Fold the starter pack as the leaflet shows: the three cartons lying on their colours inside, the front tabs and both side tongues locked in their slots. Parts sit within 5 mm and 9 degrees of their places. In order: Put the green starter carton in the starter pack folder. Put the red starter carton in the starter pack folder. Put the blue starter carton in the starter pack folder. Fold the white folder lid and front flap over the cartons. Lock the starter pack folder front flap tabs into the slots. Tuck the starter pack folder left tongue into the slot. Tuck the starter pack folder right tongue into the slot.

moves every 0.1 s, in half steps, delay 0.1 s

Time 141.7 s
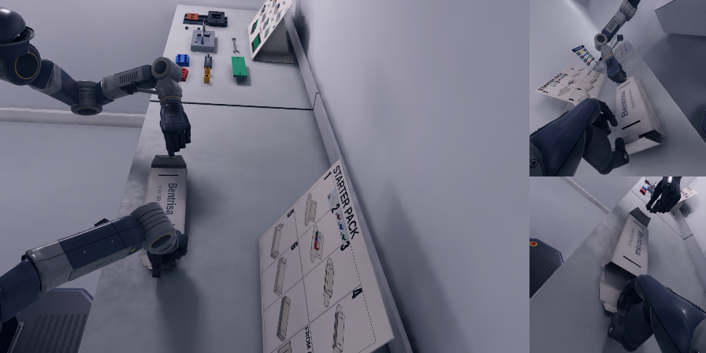C538 R459695409499599487506513599006t517531607i518562607m507544574r490540566l479539560e411631333 L451676494506597476474525593011t517472606i518434607m507457574r490460566l479461560e379667547

L500500498500500500500
R499516492 L490512505496500498500
R500516500 L481528512490500497500
R500514500i499503505 L483532508488500497500
L488530501488500497500e472522484
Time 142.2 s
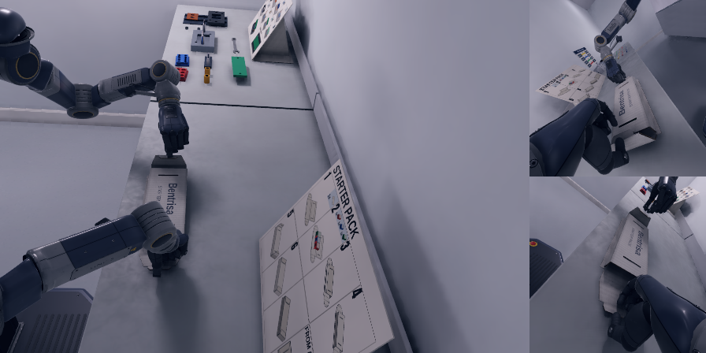C538 R459695410499599487506513599005t517531607i518560607m507544574r490540566l479539560e412631333 L449680496507596472474529592011t517472606i518434607m507457574r490460566l479461560e374671545

Ri498506505 L496524496
Ri498507505 L499516492
L504504480506494501500
Ri498508505 L507494467514486505500
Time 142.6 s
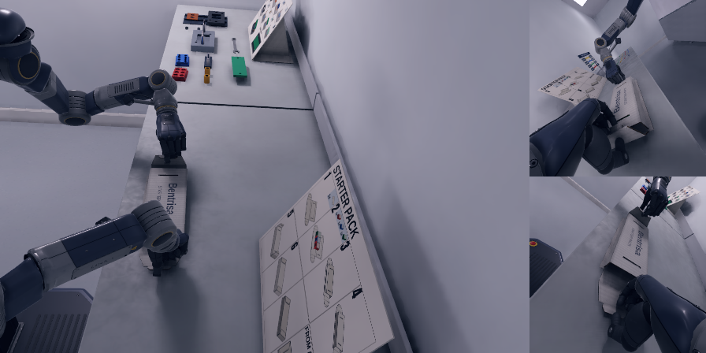C538 R459695410499599486506514599005t517531607i518559607m507544574r490540566l479539560e412631333 L448685495509594467474534590011t517472606i518434607m507457574r490460566l479461560e370674542

Rt500501499 L508492461519478506500m499499500
Ri498509505 L509492463519472508500i500502499l500500499
L507496467519470508500t500496499i500504499m500500498r500499498l500500498
Ri498510505 L508500475517470508500m500500497r500500497l501500497
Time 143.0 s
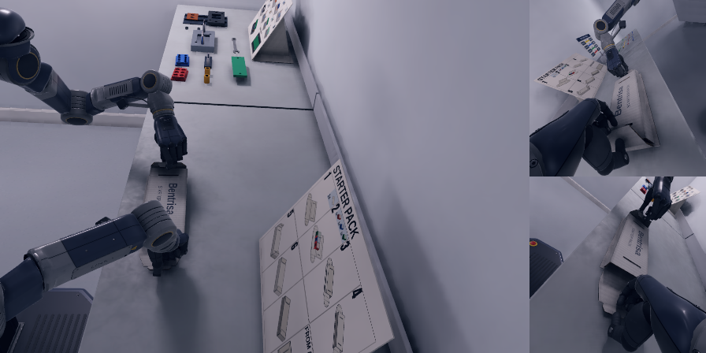C538 R459695410499599486506514599005t517532606i518560607m507544574r490540566l479539560e412631333 L450684488508598480459521589013t517473606i518434608m506456574r490460566l478461560e373673542

L506502481513468509500t502495498i501505498m500500497r500500497
Ri498511505 L504504484509468507500i501506497m500500497r500500497l501499497
L503502488504478504500t505496499i501505497m500500497r500500497
Ri497512506 Lm500500497r500500497l500500498
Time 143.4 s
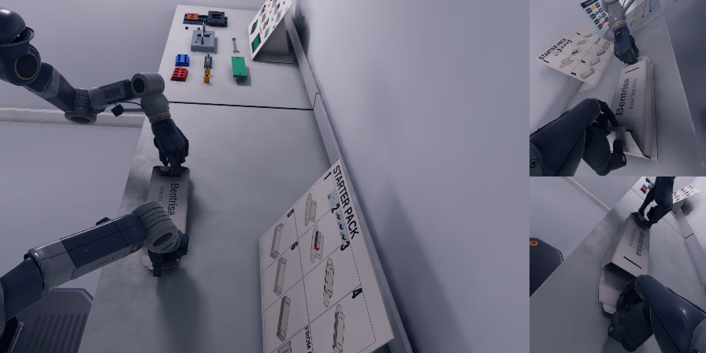C538 R459695409499599486507514599004t517532606i518559607m507544574r490540566l479539560e412631333 L451684486504600493438508578012t513472605i518433609m506456571r490460562l479461557e376672543

Ri497513506 Lt505497500i500504497m500500497r500500497l500500498
Lm500500497r500499498l500500498
Ri497514506 Ll500499498
hold
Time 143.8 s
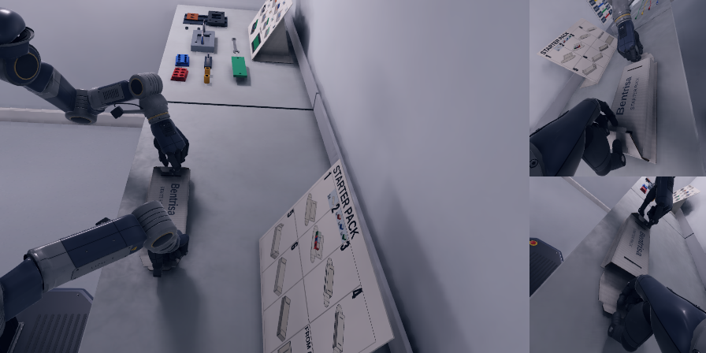C538 R459695409499599486507514599005t517532606i518560607m507544574r490540566l479539560e412631333 L451684486504600494435507576012t512472605i518433609m506456567r491460559l479460554e377672542

Ri497515507 Lr499499499
hold
Ri497515507
hold
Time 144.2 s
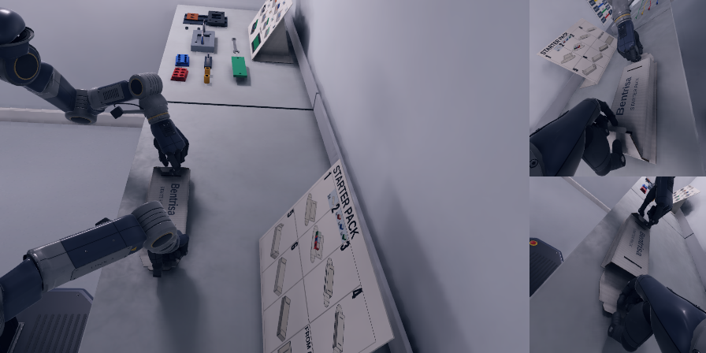C538 R459695409499599486507514599005t517532606i518560607m507544574r490540566l479539560e412631333 L451684485504600494435507576013t512473605i518433609m506456566r490459558l479459553e377672542

Ri497516507
L501502494500498500500
L504504496502494502500
Ri497517507 L506506497504488504500m500499499r500499500
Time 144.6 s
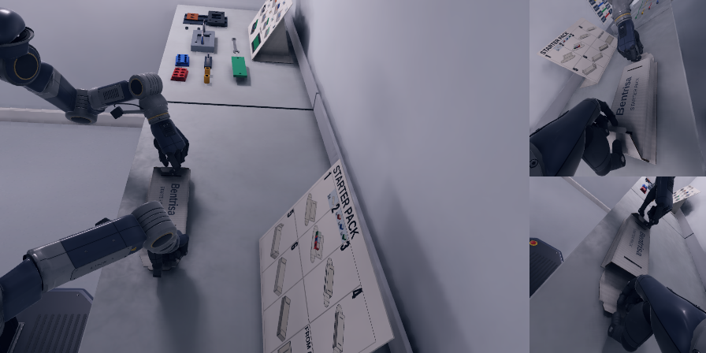C538 R459695409499599486507514599005t517532606i518561607m507544574r490540566l479539560e412631333 L451684485503600495435506575013t512472605i518433609m506456566r490458558l478459553e377672542

L504510502507488505500i500505497
L502510502507492505500t506496500i501506496r500499499l500499499
L502510502505496506500i501507496m500500499
L500510502505498506500t505496501m500500498r500499498l500499499
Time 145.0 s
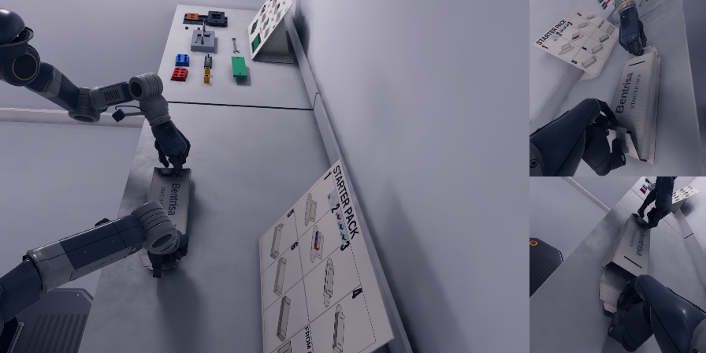C538 R459695409499599486507514599005t517532606i518562607m507544574r490540566l479539560e412631333 L452685486499600500430500571012t513471603i518433610m506455565r490458557l478459552e379671543

Ri496517507 Li500507496e505492506
hold
hold
L500504498t503499503i501505496
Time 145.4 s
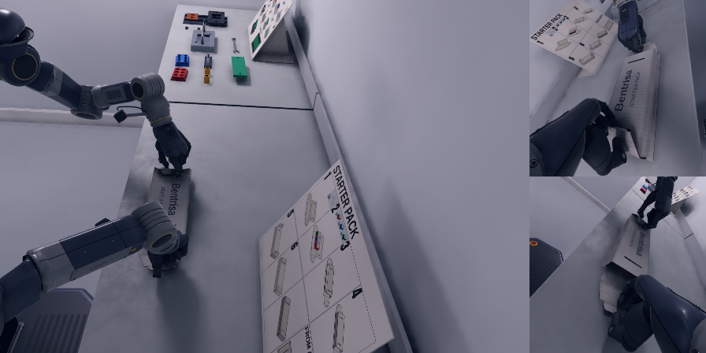C538 R459695409499599486506514599005t517532606i518562607m507544574r490540566l479539560e412631333 L452686486497600502430496571010t515470602i517434610m506455563r490457556l478458551e381669544

Li501504497m500500502r500501501l501501501
Lt503500503m500501503r500501502l501501502
Lt502501504m500501504r500501503l501501503
L500506496i500503497m500501504r500501504l500501503
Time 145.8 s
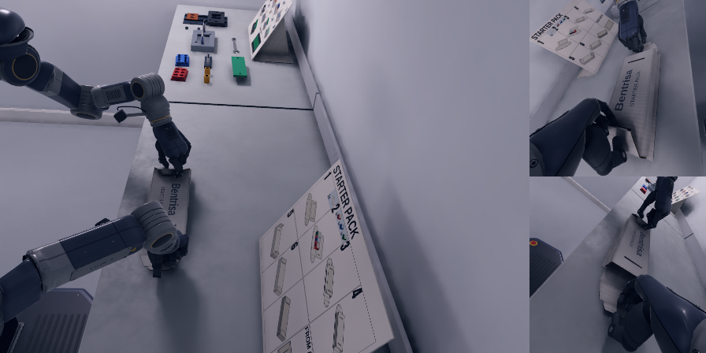C538 R459695409499599486506514599005t517532606i518562607m507544574r490540566l479539560e412631333 L452686487497600502429497571009t515469602i518433610m506456565r490458558l479459553e381669544

L500510496t502502504m500500504r500501504l500501503
L500510496m500500504r500501503l500501503
L500510498i500504497r500501502
Lm500500502r500500502
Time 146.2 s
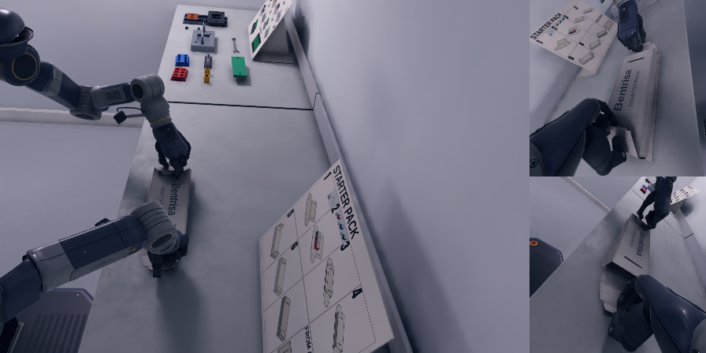C538 R459695409499599486506514599006t517532606i518562607m507544574r490540566l479539560e412631333 L451687486497600502430497571009t515468602i517432610m506456570r490459562l478460556e381670544

Lm500500502r500500502l501500501
hold
hold
L502508498493502493500l500500501
L504510500487502485500
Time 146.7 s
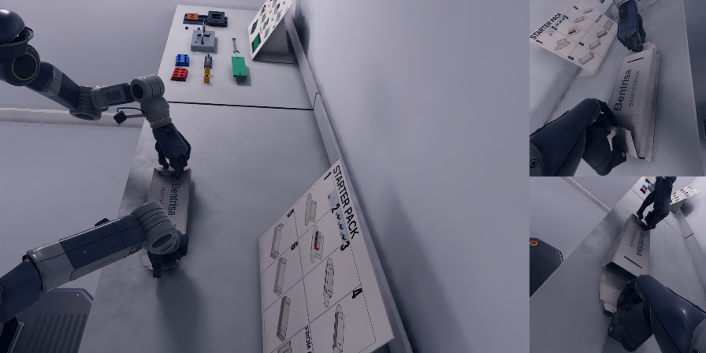C538 R459695409499599486507514599006t517532606i518562607m507544574r490540566l479539560e412631333 L452687486497600501430497571009t515468601i517432611m506456572r490459564l479461558e380670544

L506512497485500485500
L505512493487500485500
L505510489489500487500
L509510487491500491500i500504496m500500501r500500501
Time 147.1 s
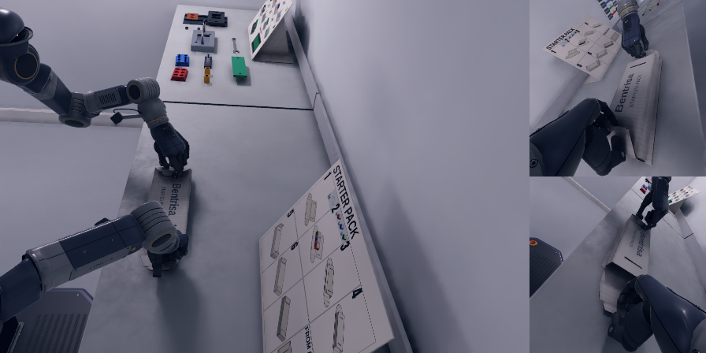C538 R459695409499599486507514599006t517532606i518562608m507544574r490540566l479539560e412631333 L452687486507599491431511571008t514468600i517432611m506456572r490459564l479461558e373675541

R498516502i497516507 L510512483491500493500
L510514481
L508514483
L507514485
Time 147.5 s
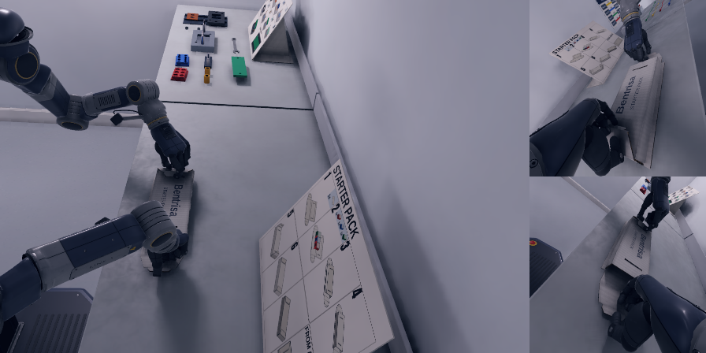C538 R459695409499599486507514599006t517532606i518563608m507544574r490540566l479539560e412631333 L454687484510599488431516571009t511468600i517430612m506456573r490459565l479461559e371676539

Ri497514506
hold
Ri497513506
Ri497512506
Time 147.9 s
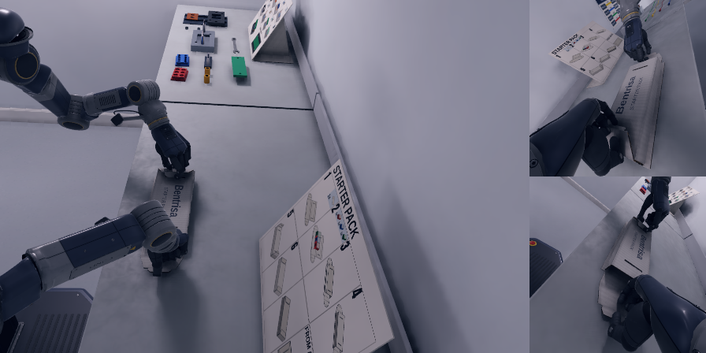C538 R459695409499599487507513599007t517532606i517564609m507544574r490540566l479539560e412631333 L454687484510599488432516571009t511468600i517430612m506456573r490459565l479461559e372676539

hold
Ri497511505 L507506491502502502500
Ri498511505 L511498493507506507500
Ri498510505 L510494495509504509500
L506492495509500507500
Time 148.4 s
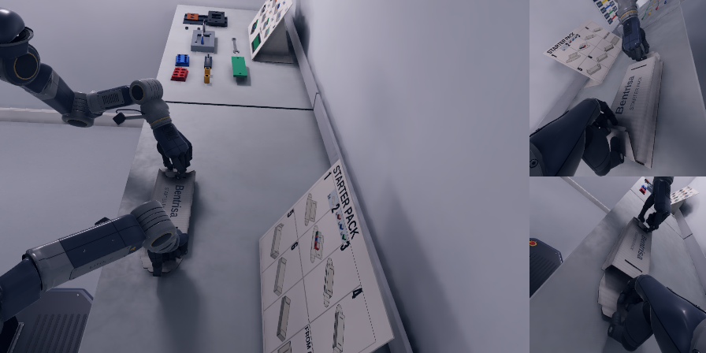C538 R459695409499599487507513599007t517532606i517564609m507544574r490540566l479539560e412631333 L455686484507599491433511574010t512468602i517430611m506456573r490459565l479461559e377673541

L506492497506498503500
Ri498509505 L506496499502498502500
L504500502
Ri498508505 L502502502500498500500
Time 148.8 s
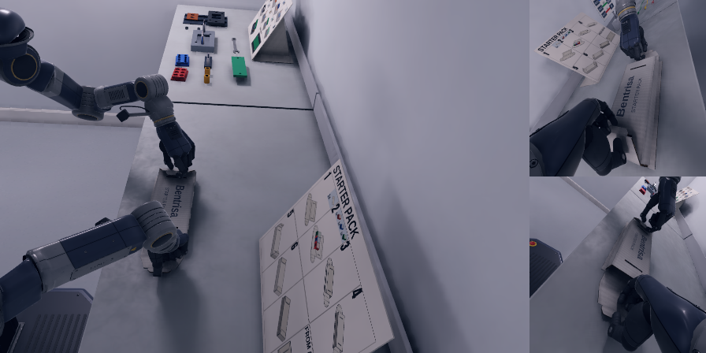C538 R459695409499599487507513599007t517532606i517564608m507544574r490540566l479539560e412631333 L456684483502600496433504574011t514471605i517432610m506456573r490459565l479461559e383669543

hold
Ri498508505
Ri498507505 L500502500
hold
